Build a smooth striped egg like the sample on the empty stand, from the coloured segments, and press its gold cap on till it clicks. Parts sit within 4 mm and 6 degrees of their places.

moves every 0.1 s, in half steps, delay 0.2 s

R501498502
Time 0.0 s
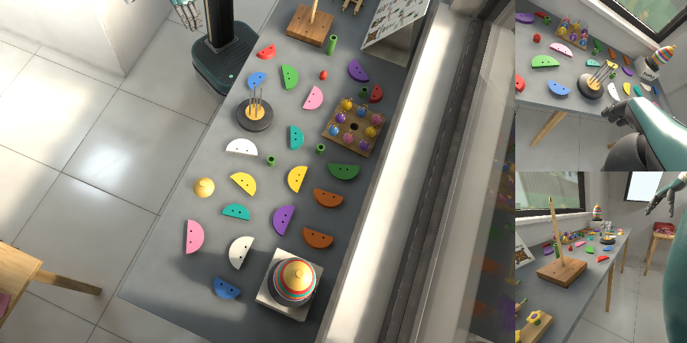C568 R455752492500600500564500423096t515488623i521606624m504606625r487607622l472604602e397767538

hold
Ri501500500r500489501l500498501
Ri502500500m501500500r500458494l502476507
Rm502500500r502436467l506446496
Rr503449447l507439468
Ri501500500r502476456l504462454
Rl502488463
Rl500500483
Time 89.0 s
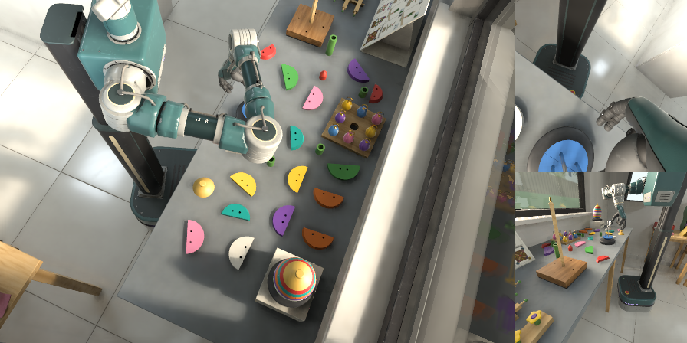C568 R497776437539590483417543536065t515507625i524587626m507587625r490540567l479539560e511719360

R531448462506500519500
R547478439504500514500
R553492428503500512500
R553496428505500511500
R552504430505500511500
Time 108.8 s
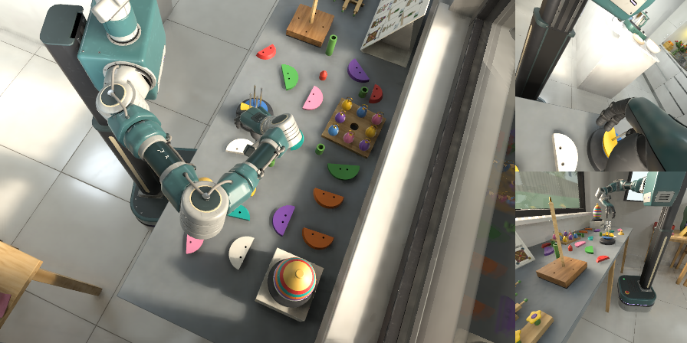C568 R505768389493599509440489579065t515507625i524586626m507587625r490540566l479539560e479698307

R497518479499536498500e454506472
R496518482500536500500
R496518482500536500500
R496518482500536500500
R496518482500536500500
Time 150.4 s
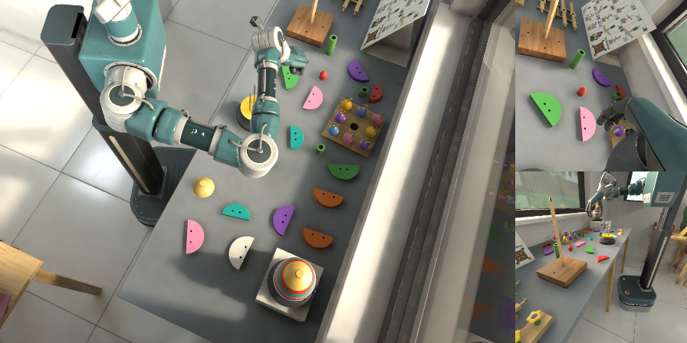C568 R537760442494600496591507541066t515506624i524587625m506587625r490540566l479539559e509721352

R538530511501536497500e506508537
R539538513499536498500
R539544513498536496500
R538550511500536496500
R537550509501536497500
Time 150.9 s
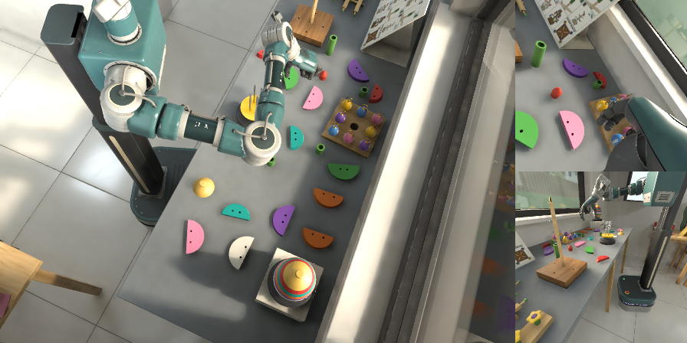C568 R549768444494600498600506508066t515506624i524587625m506587625r490540566l479539559e510725363

R539550509501536497500
R538550511500534496500
R538548511498536496500
R537554509498536496500
R535560508500532496500e490520560
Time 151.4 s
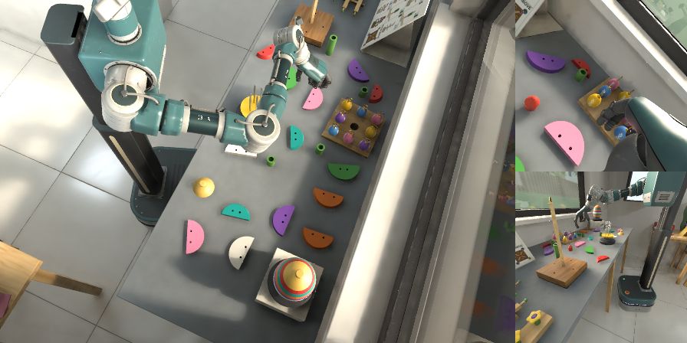C568 R559781446496600500597504477066t515506624i524587625m506587625r490540566l479539559e510731372

R521562508501522497500e489520544
R509558505499510498500
R500548500
R497534499
R497518499
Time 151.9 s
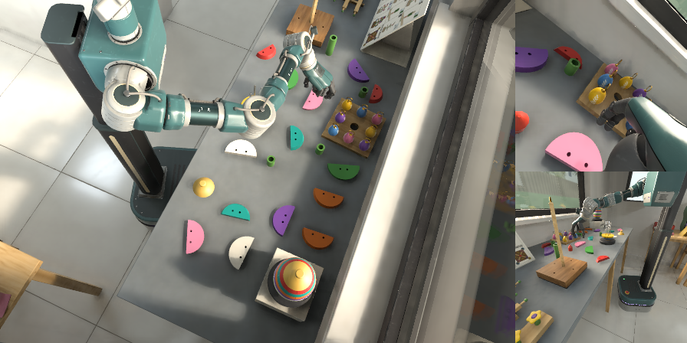C568 R567797448498600500589502454066t515506624i524587625m506587625r490540566l479539559e507737386

hold
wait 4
R499498498
hold
hold
hold
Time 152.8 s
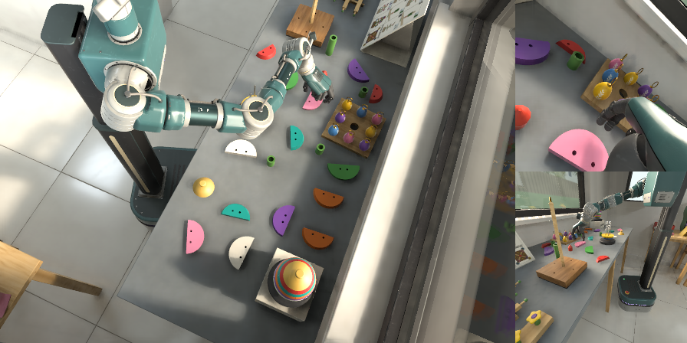C568 R567801448498600500589502454066t515506624i524587625m506587625r490540566l479539559e506739386

R496502502
R498504501
R497508499502500499500
R497510499
R500510500
R501508502
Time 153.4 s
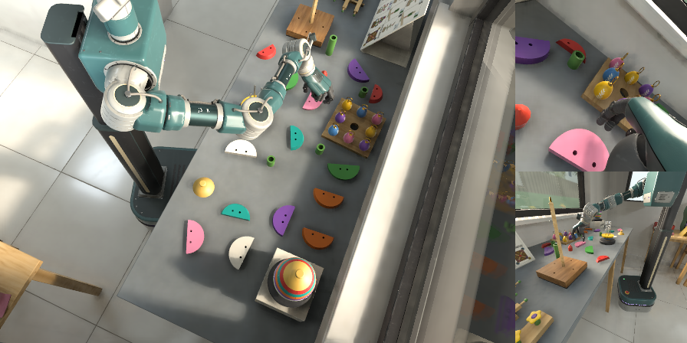C568 R567803448498600501589502454066t515506624i524587625m506587625r490540566l479539559e506740386

R498508501
R498508501
R498508501
R498510501
R498510501
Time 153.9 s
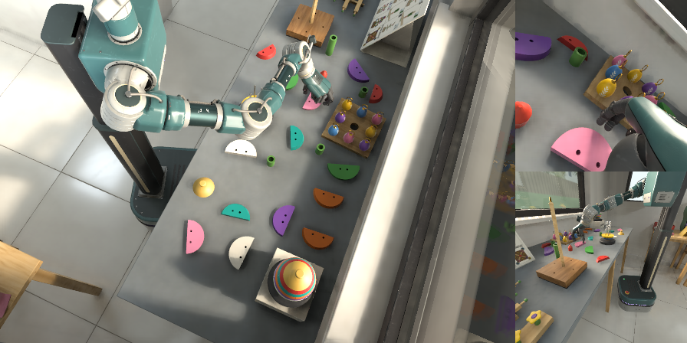C568 R567806448498600501589502455066t515506624i524587625m506587625r490540566l479539559e505741387

R498510501
R497508499
R497508499
R497506499
R498504501
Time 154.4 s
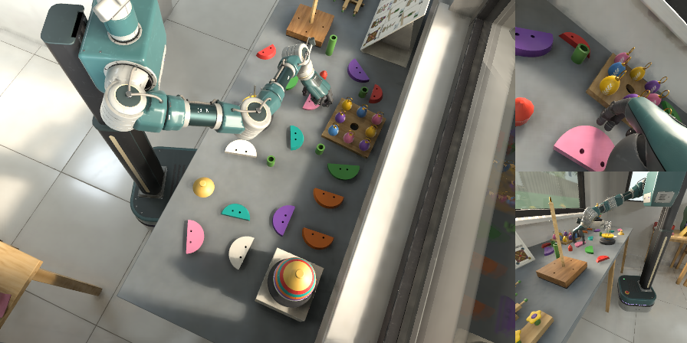C568 R567808448498600501589502454066t515506624i524587625m506587625r490540566l479539559e504742387

R498502501
R498502501
R498502501
hold
R498500501
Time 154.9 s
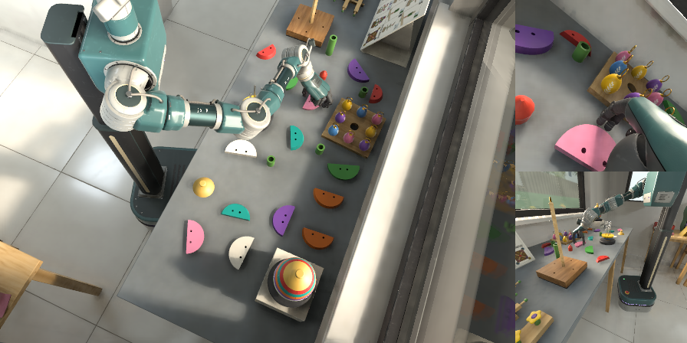C568 R567810448498600501589502454066t515506624i524587625m506587625r490540566l479539559e504743388

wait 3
Rt500506500i500494500m500494500
R497500499t500511500i500488500m500489500
Rt500504500i500498500m500498500
Rt500508499i500497500m500497499r500500498l500500498
Rt500498500m500496500r500500501l500500501
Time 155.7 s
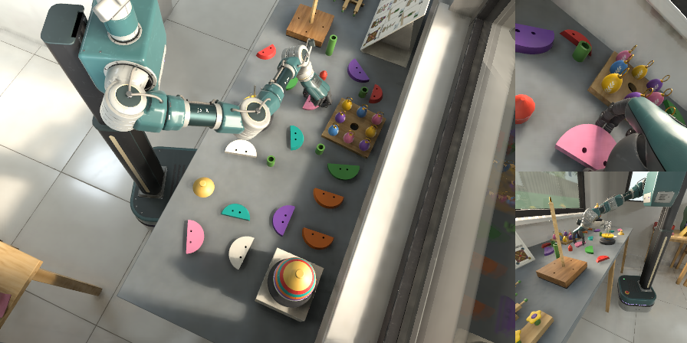C568 R567810448498600501589502454052t515513624i524579625m506580625r490540566l479539559e504743388

Rt500502500i500497500m500497500r500501500l500500501
Rt500505500i500496500m500496500r500500499l500500499
Rt501512499i499495500m500496499r500500497
Rr500500497l501500497
Rt500512498i499493499m500494498r500500497l501501497
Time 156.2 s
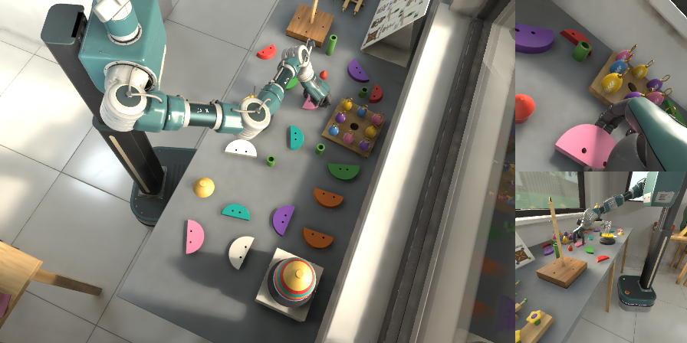C568 R567810448498600501589502454049t515515624i524578625m506579625r490540564l479539558e504743388

Rm500494499r500500497
Rr500500497l500500498
Rr500500497l500500498
hold
Rt501512499r500501497l500501498
hold
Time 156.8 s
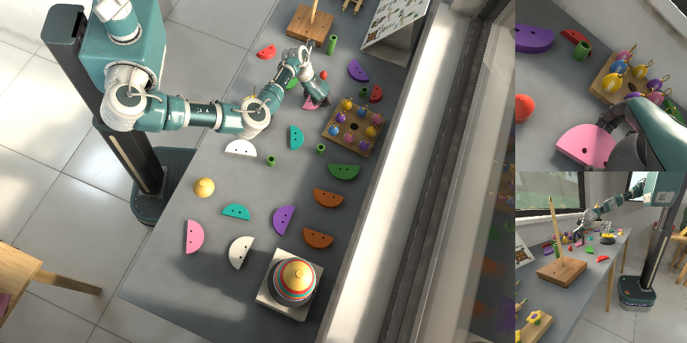C568 R567810448498600501589502454048t515515624i523578625m506578625r490540559l479540554e504743388

hold
Rr500501499l500501498
hold
hold
Rr499501499
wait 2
R498486501
R497470499
R497452499e512474488
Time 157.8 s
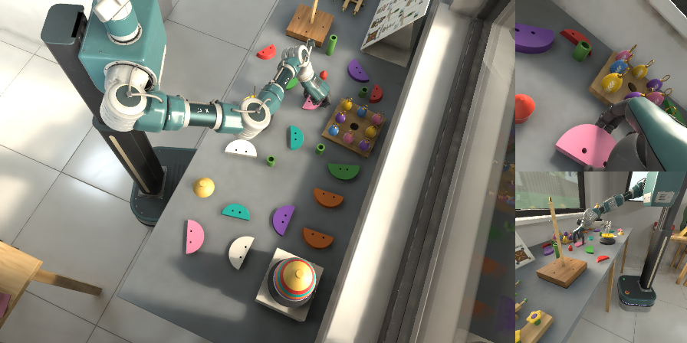C568 R567810448498600501589502454048t515515624i523578625m506578625r490542556l478541551e504743388

R496440500
R489424496
R480414494
R467414486e516466462
R455418483500498500500e514468458
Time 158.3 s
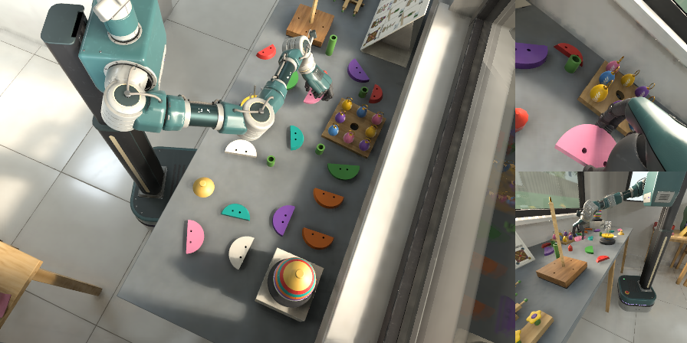C568 R566796448499600501589502455048t515515624i523578625m506578625r490542556l478541551e507737384

R449422479e510472458
R449422479499498503500e506472464
R449424479e509458467
R445428481e514432467
R437436478500498500500e512416464
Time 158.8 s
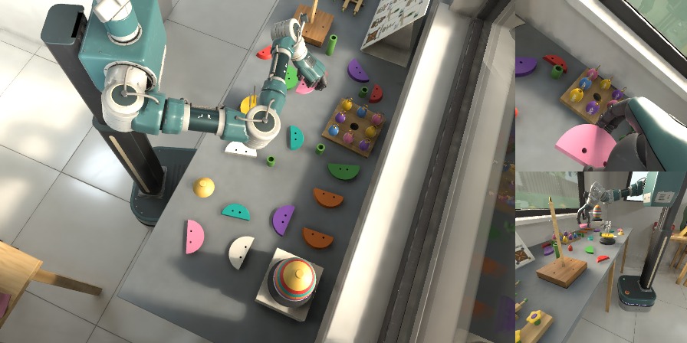C568 R555774443499600501590502456048t515515624i523578625m506578625r490542556l478541551e510729373

R431446474e507410462
R422464470499498503500
R413482469499496503500
R411494468499496503500
R413502469
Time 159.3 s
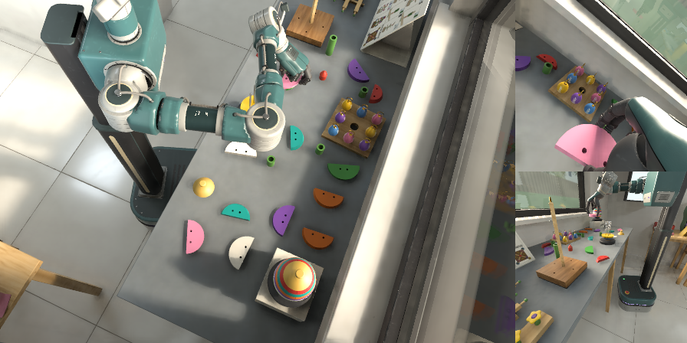C568 R538758436499600501590501457048t515515624i523578625m506578625r490542556l478541551e512710363

R429516475
R451528485499498503500
R475534494
R491530500498500501500
R499518503
